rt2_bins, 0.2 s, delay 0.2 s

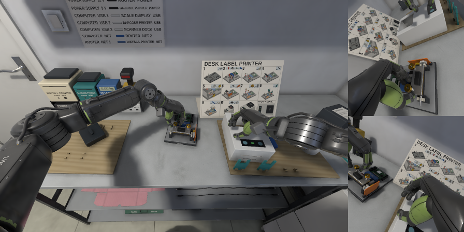R 462 -230 971, 23 26 -94, 96 8 26, 29, tips 15 25 125, 23 69 125, 6 69 125, -10 40 66, -22 39 59. L 551 -8 912, 1 -2 -100, -39 92 -2, 24, tips 17 -27 124, 24 -65 125, 7 -66 126, -10 -40 60, -22 -40 54. Base. Head 0 43. Camera 106 -1 1381, 72 0 -69, 0 -100 0

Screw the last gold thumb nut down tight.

0 128 128 128 128 128 128 177 128 128 128 128 128 128 128 128 128 128 128 128 128 128 128 127 127 128 128 128 188 191 128 128 128 128 128 128 128 128 128 128 128 129 128 128 129 128 128 128 128 128
